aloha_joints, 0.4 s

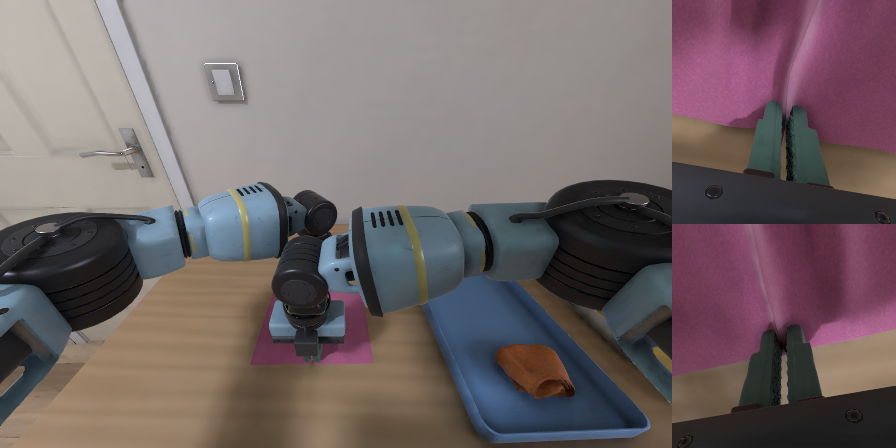R joints 137 5 -106 95 99 -74 88, 466 42 774, 2 0 -100, 0 -100 0, 7. L joints 130 9 -102 65 100 -82 -125, 615 41 775, -2 -1 -100, 0 100 -1, 6. Torso joints 268. Base. Head 0 32. Camera 244 0 1190, 85 0 -53, 0 -100 0
[2.270, 0.158, -1.785, 1.136, 1.749, -1.425, -2.188, 0.05, 2.384, 0.090, -1.848, 1.659, 1.722, -1.297, 1.529, 0.06, 0.268, 0.000, 0.000, 0.000, 0.000, 0.559]

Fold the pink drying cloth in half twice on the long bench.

[2.295, 0.162, -1.770, 1.150, 1.749, -1.457, -2.175, 0.00, 2.405, 0.100, -1.814, 1.658, 1.758, -1.333, 1.512, 0.01, 0.268, 0.000, 0.000, 0.000, 0.000, 0.559]
